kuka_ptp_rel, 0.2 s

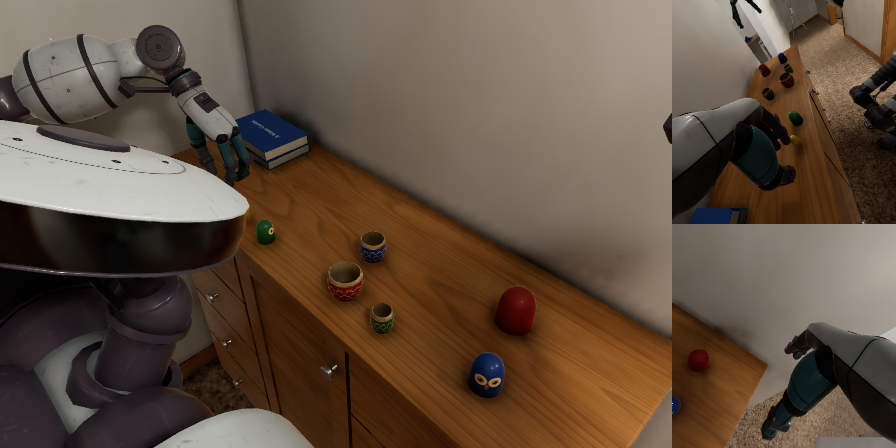R joints 39 113 26 122 -79 71 -138, 587 -369 264, 0 0 -100, 100 0 0, 119, tips 21 -13 152, 30 130 154, 6 130 155. L joints 91 99 -42 120 131 -76 -53, 491 428 95, 0 0 -100, -25 97 0, 38, tips 21 -29 153, 34 -87 155, 9 -87 154. Torso joints 280. Base. Camera 104 -345 608, 52 58 -62, 72 -69 -4

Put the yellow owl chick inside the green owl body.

L: PTP_REL {A1 -0.12, A2 -0.43, A3 0.69, A4 1.49, A5 -0.81, A6 1.14, A7 2.74}
L: GRIP(37.9)
